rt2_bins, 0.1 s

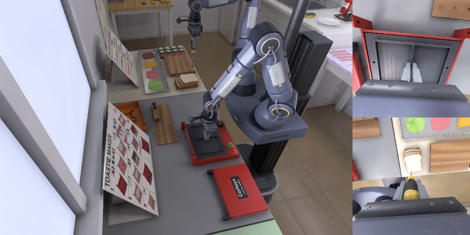R 320 -353 1110, 0 0 -100, 0 -100 0, 29. L 378 162 877, 0 0 -100, 1 -100 0, 5. Base. Camera 662 840 1691, -14 -71 -69, -98 20 -1

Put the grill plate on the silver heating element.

0 128 128 128 128 128 128 254 128 128 127 128 128 128 255 128 128 128
